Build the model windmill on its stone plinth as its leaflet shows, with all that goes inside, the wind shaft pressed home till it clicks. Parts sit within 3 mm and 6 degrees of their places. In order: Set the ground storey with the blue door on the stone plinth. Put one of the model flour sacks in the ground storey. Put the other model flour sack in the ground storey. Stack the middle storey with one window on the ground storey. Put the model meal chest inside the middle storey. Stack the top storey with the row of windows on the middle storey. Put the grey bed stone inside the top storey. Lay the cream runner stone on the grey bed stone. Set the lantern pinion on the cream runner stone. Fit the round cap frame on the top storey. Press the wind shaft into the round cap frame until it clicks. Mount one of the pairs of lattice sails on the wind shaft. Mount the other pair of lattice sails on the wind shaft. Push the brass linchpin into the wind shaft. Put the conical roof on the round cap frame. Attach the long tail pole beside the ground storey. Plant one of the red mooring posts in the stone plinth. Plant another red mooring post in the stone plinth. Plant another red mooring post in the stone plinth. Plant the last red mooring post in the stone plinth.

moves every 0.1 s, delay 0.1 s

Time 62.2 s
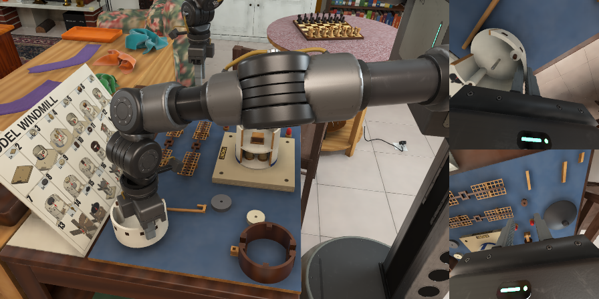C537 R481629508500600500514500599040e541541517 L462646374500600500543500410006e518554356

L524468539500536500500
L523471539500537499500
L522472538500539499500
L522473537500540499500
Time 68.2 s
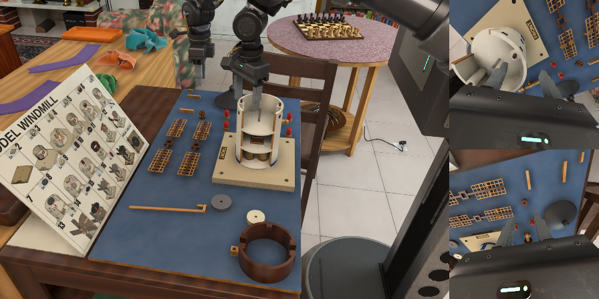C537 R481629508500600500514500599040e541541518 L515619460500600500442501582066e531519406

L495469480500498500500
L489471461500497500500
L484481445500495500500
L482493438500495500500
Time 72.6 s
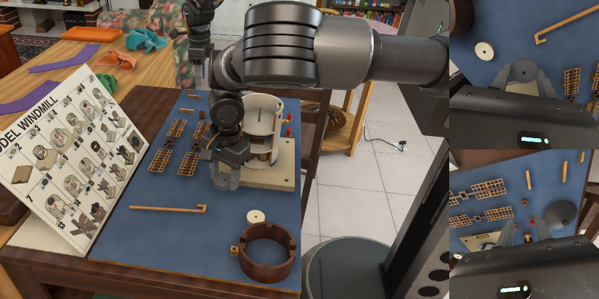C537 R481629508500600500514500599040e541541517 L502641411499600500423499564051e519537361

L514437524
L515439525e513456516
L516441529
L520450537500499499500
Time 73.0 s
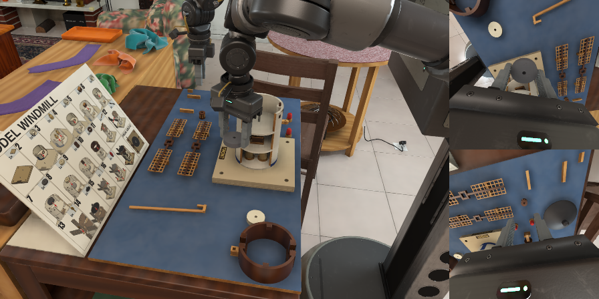C537 R481629508500600500514500599040e541542517 L508616420499600500423499563051e524520367

L525462545
L527482548
L526504546
L522518538
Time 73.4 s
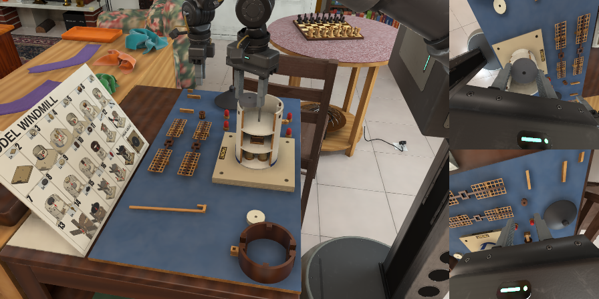C537 R481629508500600500514500599040e541541517 L518604438500600500422500563051e527515382

L515523527500500500500
L509520516
L504514507
L501507501
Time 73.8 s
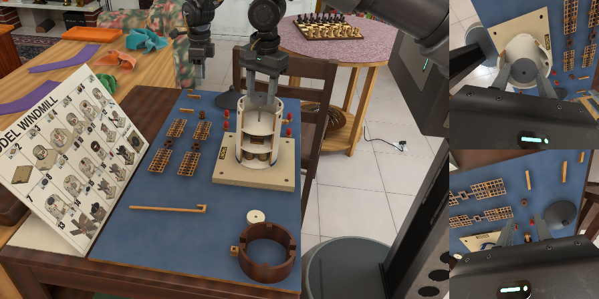C537 R481629508500600500514500599040e541541517 L523612448500600500422500563051e526520390

L500504499
hold
L500500500
hold
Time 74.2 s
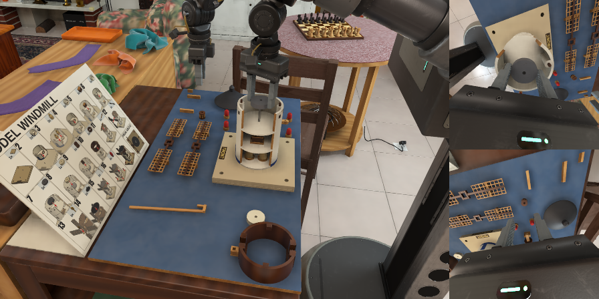C537 R481629508500600500514500599040e541541517 L523614448500600500422500563051e525521390

hold
L501500500
L500502501
L500504501
L500505501
L500505500
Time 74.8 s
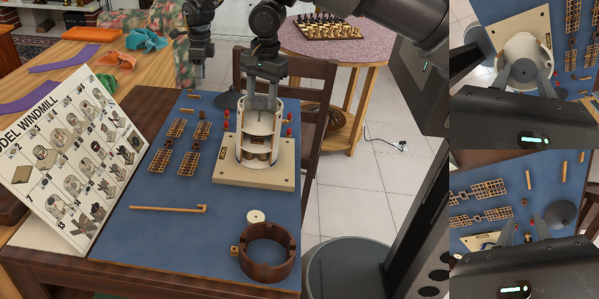C537 R481629508500600500514500599040e542541518 L524615448500600500422500563051e525521391

L500505500
L500506500
L501506500
L501506500
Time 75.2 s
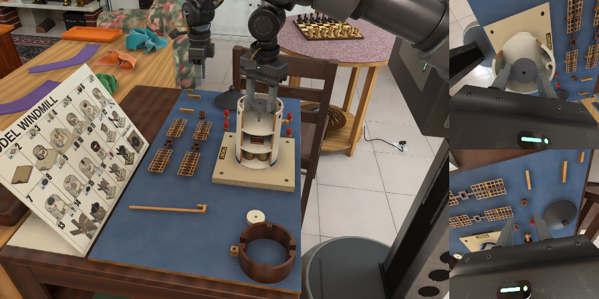C537 R481629508500600500514500599040e541541518 L523617448500600500422500563051e524523391

L500505500
L500505500
L500505499
L500506499
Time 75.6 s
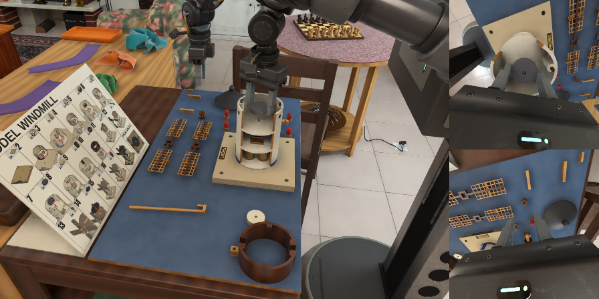C537 R481629508500600500514500599040e541541518 L523619448500600500422500563051e524525392

L500506500
L500506500
L501506500
L501506500
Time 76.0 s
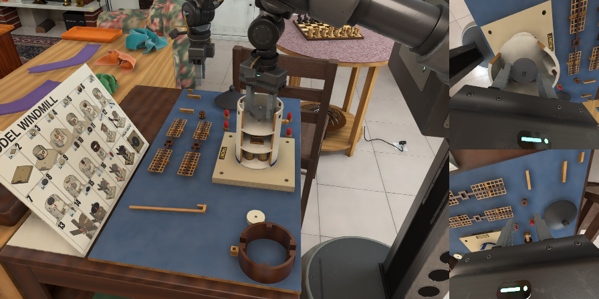C537 R481629508500600500514500599040e541541518 L523622448500600500422500563051e523527392

L500505500
L500505500
L500506500
L501506500
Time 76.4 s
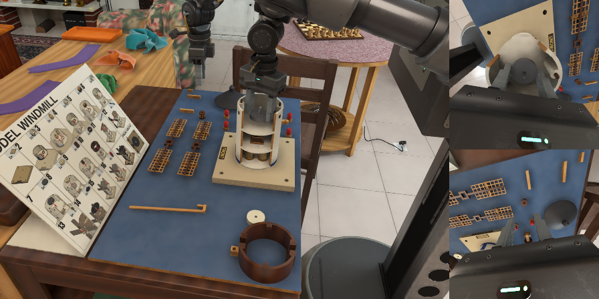C537 R481629508500600500514500599040e541541518 L523624448500600500422500563051e523529392

L500506500
L500505500
L500505500
L501504500
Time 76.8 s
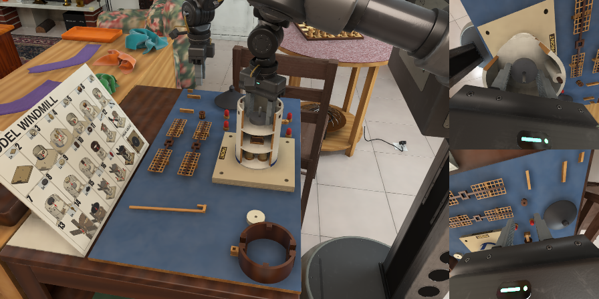C537 R481629508500600500514500599040e541541518 L523627448500600500422500563051e523530393

hold
L500500500
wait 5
L501500500500500500515
L501500500500500500514
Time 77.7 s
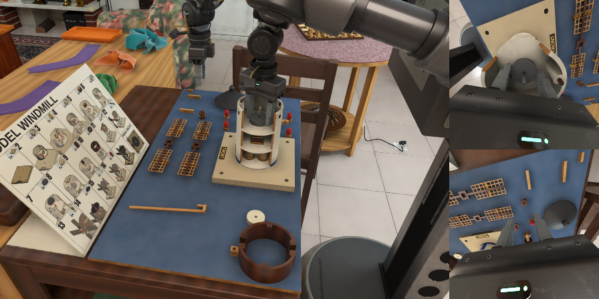C537 R481629508500600500514500599040e541541518 L523627448500600500422500563051e522530393

hold
L500500500
L500496500
L500483500
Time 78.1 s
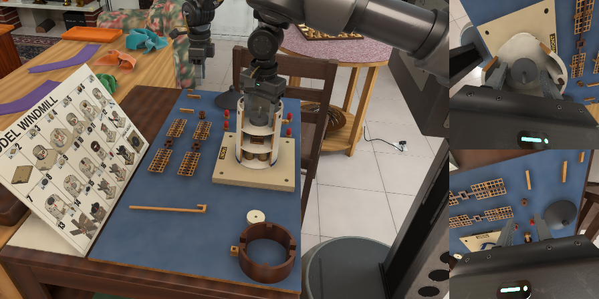C537 R481629508500600500514500599040e542541518 L524627448500600500422500563066e523530393

L500468496
L500456486
L499455471
L498468452
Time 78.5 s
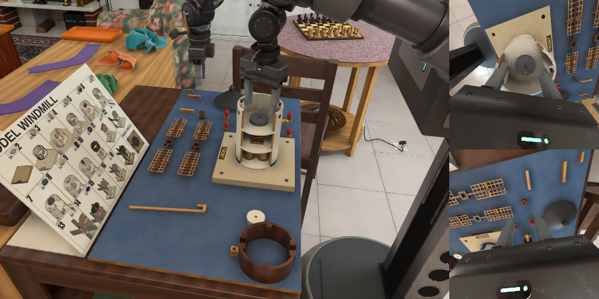C537 R481629508500600500514500599040e541541517 L523612443500600500422500563065e525520385

L496486437
L495505432
L496519434500501500500e501510441
L498533439
